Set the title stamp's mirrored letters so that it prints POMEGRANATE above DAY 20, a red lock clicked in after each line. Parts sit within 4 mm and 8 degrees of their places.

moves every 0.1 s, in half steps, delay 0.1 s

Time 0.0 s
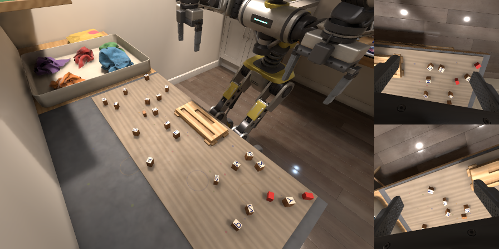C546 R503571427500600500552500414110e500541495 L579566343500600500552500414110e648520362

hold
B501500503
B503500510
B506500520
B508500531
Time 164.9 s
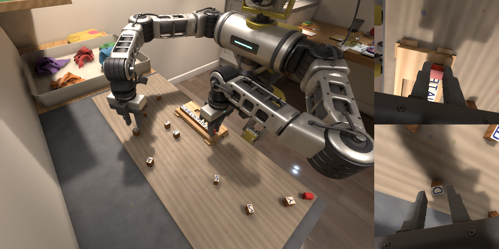C546 R454614355499600500596500472031e458557428 L525617349500600500422500438019e572567295

L500504500
L500504500
L500506500
hold
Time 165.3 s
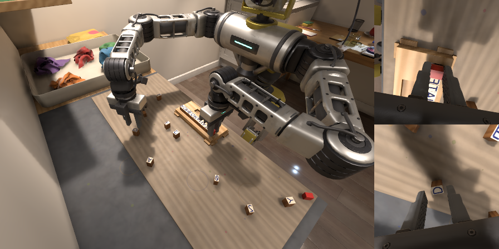C546 R454614355499600500596500472031e458557428 L525617349500600500422500438019e572567295

L500504500
L500504500
L500506500
hold
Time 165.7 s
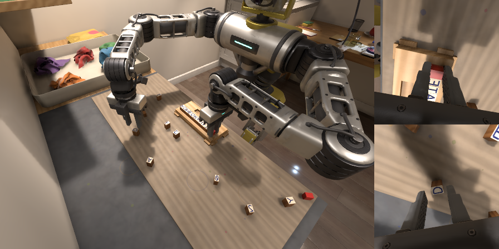C546 R454614355499600500596500472031e458557428 L525618349500600500422500438019e572568295

L500504500
L500504500
L500504500
L500504500
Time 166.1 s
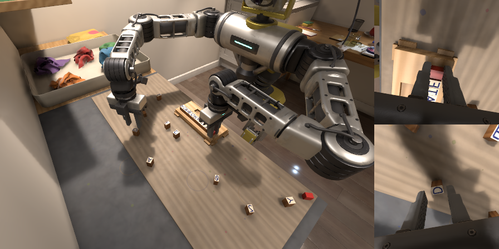C546 R454614355499600500596500472031e458557428 L525619349500600500422500438019e572568295

L500506500
hold
L500500500
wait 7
L500498500
L500496500
hold
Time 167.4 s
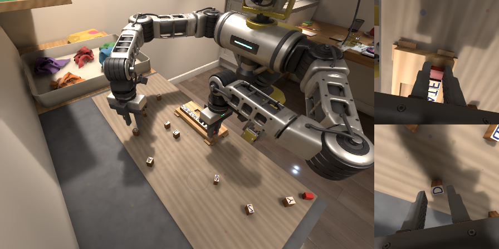C546 R454614355499600500596500472031e458557428 L525620349500600500422500438019e573568295

hold
L500496500
hold
hold
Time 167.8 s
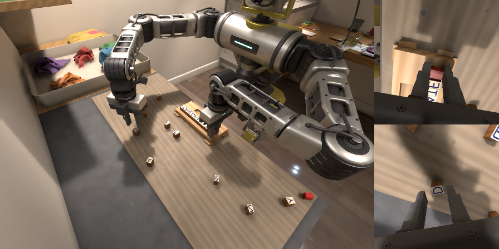C546 R454614355499600500596500472031e458557428 L525619349501600499422500438019e572568295

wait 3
L500500500
L500502500
hold
L499500502
L499500502
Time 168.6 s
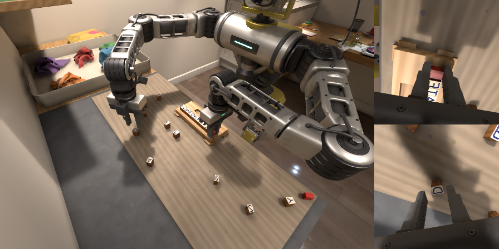C546 R454614355499600500596500472031e458557428 L525619349500600500422500438019e572568295

hold
hold
L500500500500500500515
L500500500500500500508
hold
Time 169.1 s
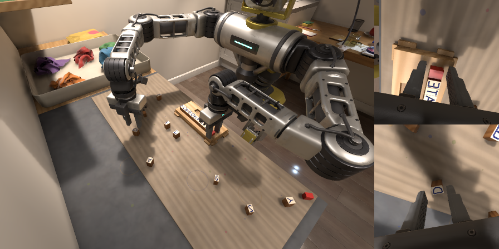C546 R454614355499600500596500472031e458557428 L525620349500600500422500438033e572568295

hold
L500498500
L500488500
L501474498
L506462492500502500500
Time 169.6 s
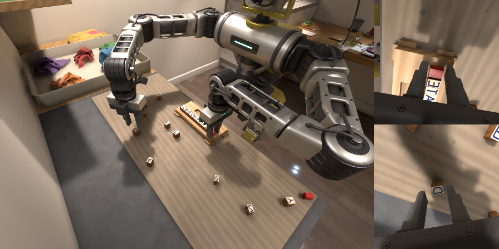C546 R454614355499600500596500472031e458557428 L525618349500600500422500438027e572568295

L516458482500506500500
L532466459500512500500
L550482438500516500504
L558494428500518500500
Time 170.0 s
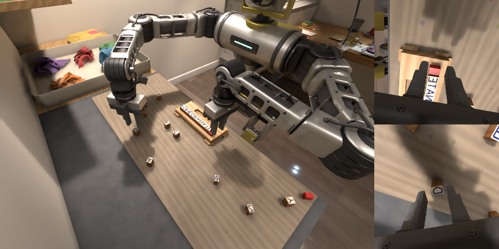C546 R454614355500600500596500472031e458557428 L529610344500600500419500441027e579564293

L559500427500520500500
L559500427500520500500
L561500428498520499500
L561500428498520499500
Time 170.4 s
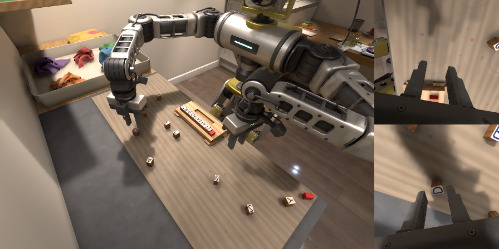C546 R454614355500600500596500472031e458557428 L542610328499600500411500454031e603563291

L559500427501520498500
L558498426500520500504
L558498426498520499500
L561500425498520499500
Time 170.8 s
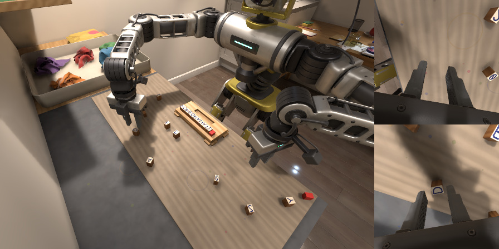C546 R454614355500600500596500472031e458557428 L555609312500600501405500468031e625561297

L561502425500520500497
L558508428500520500500
L553514435498518499500
L533520457498512499500
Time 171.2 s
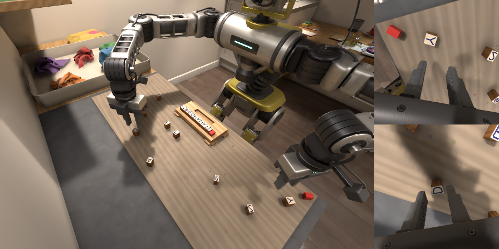C546 R454614355499600500596500472031e458557428 L568610296500600501402500482032e639558305

L514522483500506500500
L504514495
L501506498
hold
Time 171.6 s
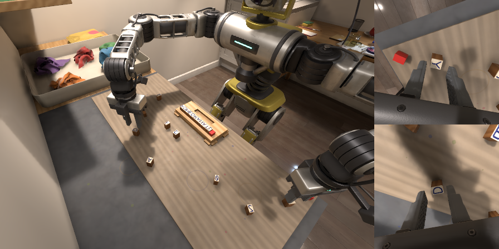C546 R454614355499600500596500472031e458557428 L572614290500600501401500488032e642557307

hold
hold
hold
R501512498
R500526497
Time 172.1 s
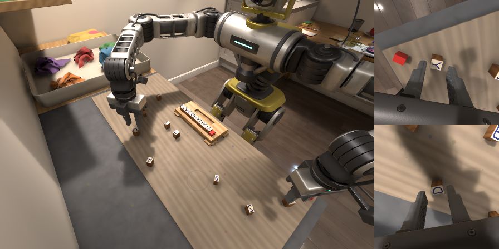C546 R454614355499600500596500472031e458557428 L572614290500600500401500488032e642557307

R498532499
R500530500
R500524500
R500514500
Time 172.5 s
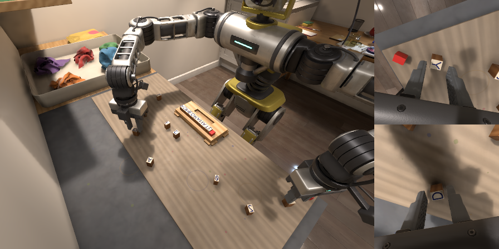C546 R454620355500600500596500472031e458560427 L572614290500600500401500488032e642557307

R500506500
hold
hold
R500500500500500500469
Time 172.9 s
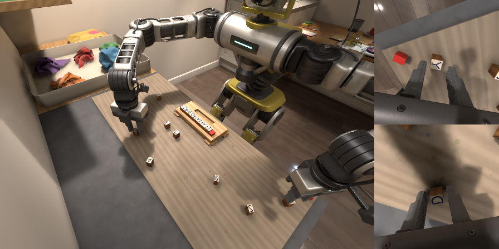C546 R454622355499600500596500472031e458561427 L572614290500600500401500488032e642557307

hold
hold
hold
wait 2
R500486500
